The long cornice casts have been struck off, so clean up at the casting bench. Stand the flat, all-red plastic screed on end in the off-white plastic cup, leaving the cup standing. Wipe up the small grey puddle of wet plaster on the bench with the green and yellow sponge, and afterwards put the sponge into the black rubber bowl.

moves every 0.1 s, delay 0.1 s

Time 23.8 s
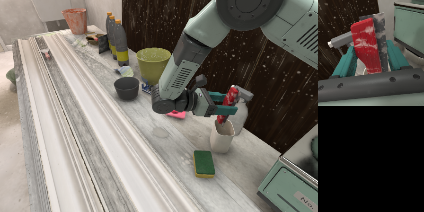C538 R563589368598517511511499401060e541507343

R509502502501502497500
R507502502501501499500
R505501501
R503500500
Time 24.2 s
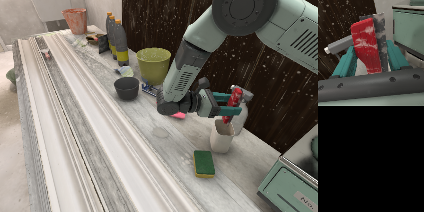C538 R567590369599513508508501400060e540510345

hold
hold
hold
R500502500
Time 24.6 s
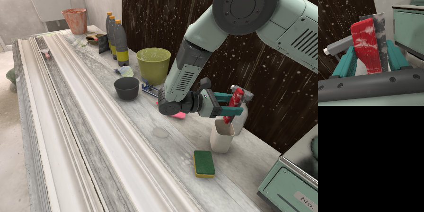C538 R568590369599513508508502400060e541509345

R500504500
R501508500
R501512500
R502516500
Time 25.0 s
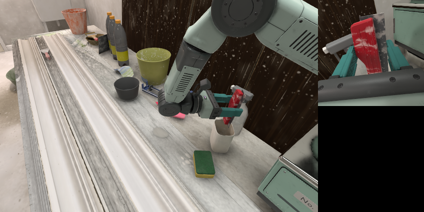C538 R568591369599513508508502400060e540510345

R502517500
R501518500
R500518500
R501518499
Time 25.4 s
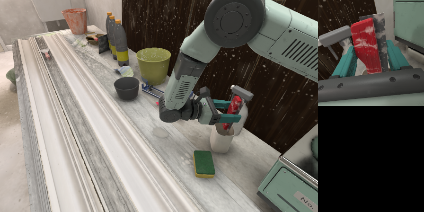C538 R569599369599513508508502400060e538516346

R502517499
R502517500
R502517500
R501516499
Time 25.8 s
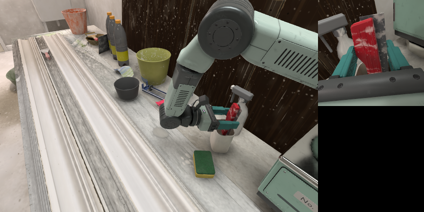C538 R569606369599513508508502400060e536523347

R500514499
R500510500
R501506500
hold
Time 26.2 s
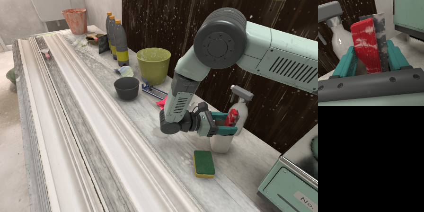C538 R569612368599513508508502400060e535528348

hold
hold
R500500500500500500514
R500500500500500500512
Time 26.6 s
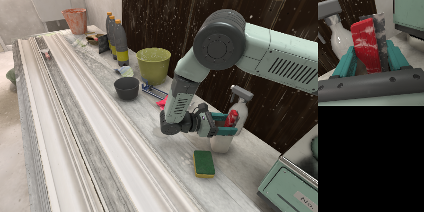C538 R570613368599513508508502400060e535528348

hold
hold
hold
hold
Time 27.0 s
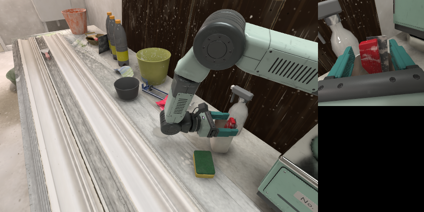C538 R570613368599513508508502400072e535528348

hold
hold
hold
hold
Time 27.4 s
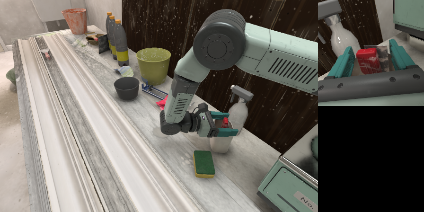C538 R570613368599513508508502400072e535528348

hold
hold
hold
R500500500500500500516
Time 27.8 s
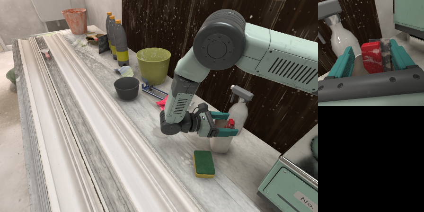C538 R570613368599513508508502400072e535528348

hold
hold
hold
R499500500
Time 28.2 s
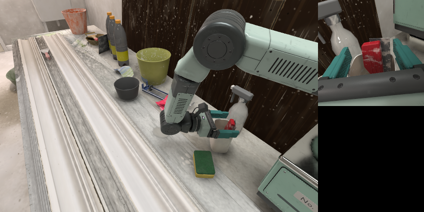C538 R570613368599513508508502400088e535528348

R498500500
R497499499
R495497499
R492496499
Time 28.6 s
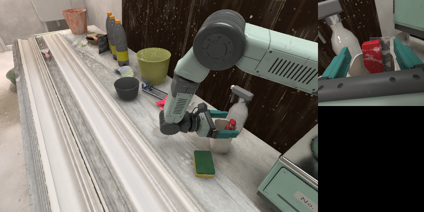C538 R569612368599513508508502400088e535528347

R490495498501501501500
R488495497502503502500
R486495496503504503500
R484495494505506504500
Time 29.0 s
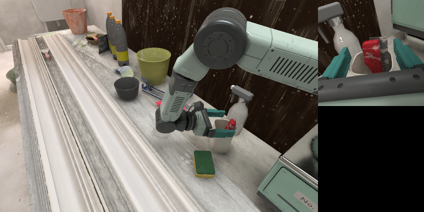C538 R565610367599514507506503400088e535527347

R483494492506508506500
R482493491507509508500
R482493490509510509500
R483494489509511509500
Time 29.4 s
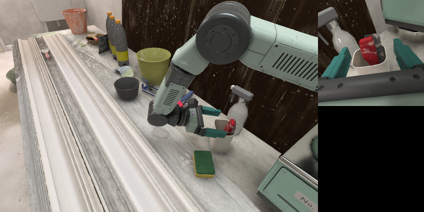C538 R558608364597523498495511401088e536524346

R484495488510512510500
R485496487510513511500
R487497487510513511500
R488498488510512510500
